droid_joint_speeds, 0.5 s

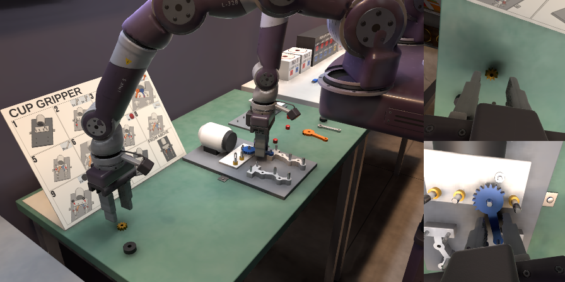R joints -39 51 34 88 2 6 21, 337 34 41, 0 1 -100, 28 -96 -1, 25. L joints 35 67 20 61 0 32 -29, 452 466 49, 0 0 -100, 10 -99 0, 39. Torso joints 927. Base. Camera -127 858 571, 54 -69 -47, -79 -61 -2

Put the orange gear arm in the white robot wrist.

[0.03, -0.24, 0.01, 0.20, 0.00, 0.04, 0.01, 0.74, 0.00, 0.00, 0.00, 0.00, 0.00, 0.00, 0.00, 0.59, 0.000, 0.000, 0.000, 0.000]
